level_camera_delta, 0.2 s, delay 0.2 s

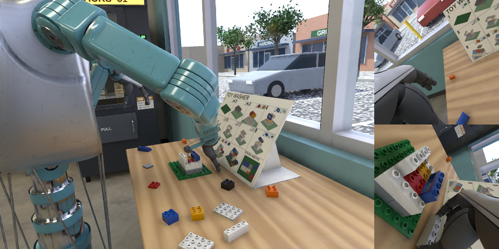R 84 363 826, 34 94 7, -14 -2 99, 38, tips 15 10 124, 15 83 125, 6 44 71. L -235 142 1023, 0 100 0, -74 0 -68, 96, tips 15 12 123, 21 -106 124, 4 -106 125. Base. Camera 385, -2 24 97, 100 7 0

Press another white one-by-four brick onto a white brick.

R488429484503504500485t500516498i501484498m500500496 L500500500 B500500500
